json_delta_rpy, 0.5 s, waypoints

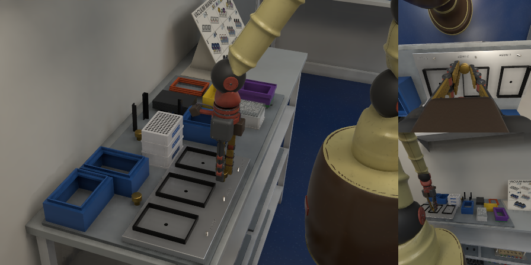R 448 61 961, 0 -2 -100, 25 97 -2, 26. Base. Camera 443 1133 1752, 5 -84 -53, -100 -8 3

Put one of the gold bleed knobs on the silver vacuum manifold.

{"arm": {"position": {"x": -6.0, "y": 40.9, "z": -7.0}, "rotation": {"roll": 0.8, "pitch": 0.1, "yaw": 9.6}, "grip": 0.16}, "base": {"forward": -0.2, "left": -0.2, "turn_left": 0.0}}
